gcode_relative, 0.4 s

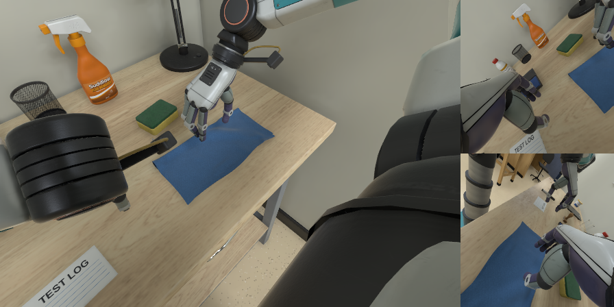R 388 -308 77, 0 -1 -100, 3 100 -1, 58, tips 15 12 122, 21 84 123, 4 84 123, -13 84 119, -28 85 105. L 372 -69 101, 0 0 -100, -100 3 0, 40, tips 15 -20 122, 21 -75 123, 4 -75 123, -13 -76 120, -28 -78 107. Camera 92 -55 457, 44 -45 -78, -72 -69 0

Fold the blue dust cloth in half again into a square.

T1 G91 G1 X-4.4 Y-1.5 Z-27.8
T2 G91 G1 X0.0 Y-0.1 Z0.0
